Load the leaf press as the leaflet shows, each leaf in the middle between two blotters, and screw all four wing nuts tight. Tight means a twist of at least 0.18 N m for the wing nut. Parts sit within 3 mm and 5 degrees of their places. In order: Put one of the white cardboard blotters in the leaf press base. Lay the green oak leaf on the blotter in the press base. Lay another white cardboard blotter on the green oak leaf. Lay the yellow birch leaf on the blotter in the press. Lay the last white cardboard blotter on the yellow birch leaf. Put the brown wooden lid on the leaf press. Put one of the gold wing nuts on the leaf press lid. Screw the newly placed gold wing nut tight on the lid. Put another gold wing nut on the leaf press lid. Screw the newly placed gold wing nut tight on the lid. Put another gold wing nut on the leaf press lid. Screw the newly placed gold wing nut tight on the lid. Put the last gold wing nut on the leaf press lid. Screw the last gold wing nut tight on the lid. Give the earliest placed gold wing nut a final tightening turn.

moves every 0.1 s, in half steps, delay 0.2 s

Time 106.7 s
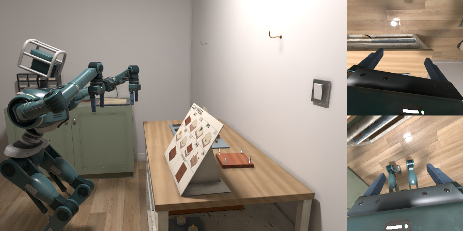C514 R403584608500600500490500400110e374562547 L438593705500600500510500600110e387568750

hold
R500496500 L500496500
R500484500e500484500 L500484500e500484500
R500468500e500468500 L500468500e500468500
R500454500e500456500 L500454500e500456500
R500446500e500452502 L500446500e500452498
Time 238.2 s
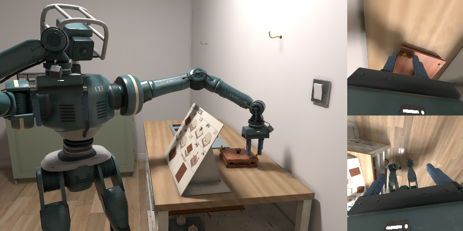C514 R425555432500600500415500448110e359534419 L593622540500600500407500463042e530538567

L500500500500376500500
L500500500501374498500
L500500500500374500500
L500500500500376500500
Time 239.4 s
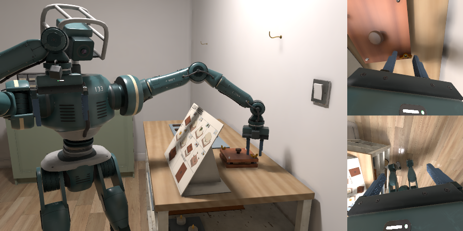C514 R425555432500600500415500448110e359534419 L594622540500600500600500492042e529530553

L498500499500376500500
L500500500500384500460
L500500500500424500460
L500500500500470500460
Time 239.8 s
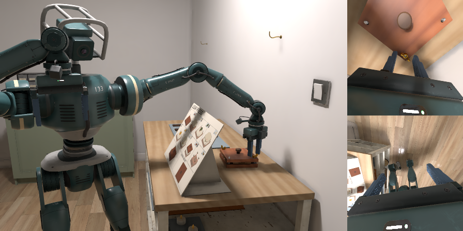C514 R425555432500600500415500448110e359534419 L594622540500600500571500571040e529529547

hold
hold
hold
hold
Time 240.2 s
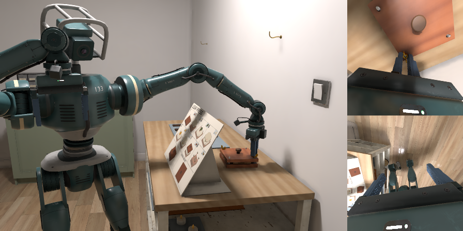C514 R425555432500600500415500448110e359534419 L594622541500600500560500580005e529529546

hold
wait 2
L500502500500546500500
L498504499500594500500
L498506499500616500500
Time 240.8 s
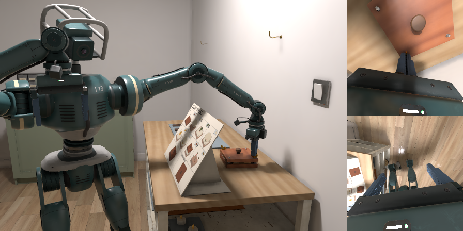C514 R425555432500600500415500448110e359534419 L594622541500600500563500578002e529529547

L498508499500618500500
L498508499500620503500
L498508499500620503500
L497508500502618501500
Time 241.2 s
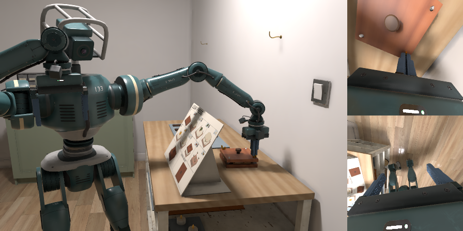C514 R425555432500600500415500448110e359534419 L594622540501600500600499508002e529530553

L497508500500618500500
L497508500502620501500
L497508500502620501500
L497508500502618501500
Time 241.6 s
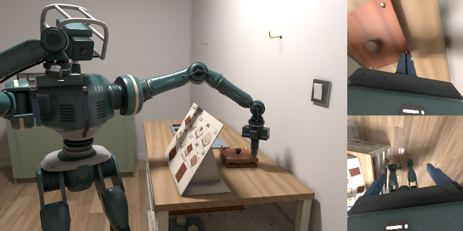C514 R425555432500600500415500448110e359534419 L594622540501600500572500431002e530532559

L496508502502618501500
L496508502502620501500
L496508502500620503500
L495510503500618503500
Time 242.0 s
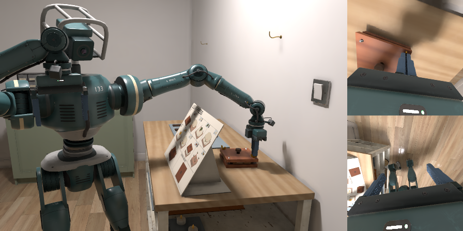C514 R425555432500600500415500448110e359534419 L594622539501600501496501400002e530535563

L496510505500618503500
L496508505502620501500
L496508505502620501500
L498508506502618501500
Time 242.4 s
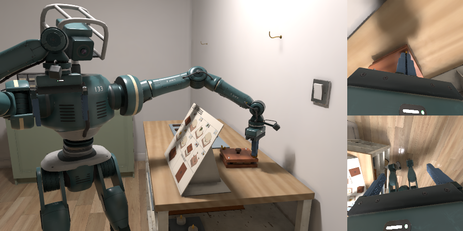C514 R425555432500600500415500448110e359534419 L594622539501600500422501437002e530538567

L498508506502618501500
L499508507503618500500
L500508506503620500500
L500508506503620500500
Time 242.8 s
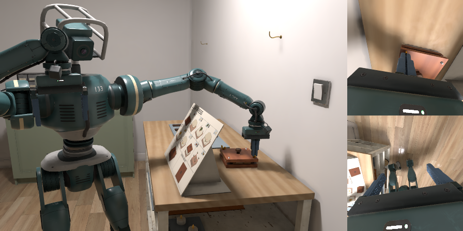C514 R425555432500600500415500448110e359534419 L593622539501600499401501517002e530540570

L503508505503618500500
L503506505503618500500
L503504505503604500540
L502502504501524498500
